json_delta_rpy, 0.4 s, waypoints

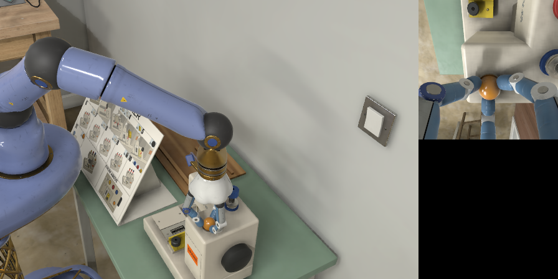R 257 -500 228, 0 0 -100, 73 -69 0, 22, tips 0 -18 146, 18 10 146, -16 9 146. Base. Camera -288 -1024 1037, 57 56 -61, 72 -69 4

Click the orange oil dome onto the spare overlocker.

{"arm": {"position": {"x": 1.1, "y": 0.0, "z": 0.8}, "rotation": {"roll": 0.1, "pitch": 0.0, "yaw": 0.0}, "grip": 0.19, "thumb": {"thumb_x": 0.0, "thumb_y": -3.6, "thumb_z": 0.7}, "index": {"index_x": 2.5, "index_y": 0.9, "index_z": 0.6}, "middle": {"middle_x": -2.3, "middle_y": 1.0, "middle_z": 0.7}}}
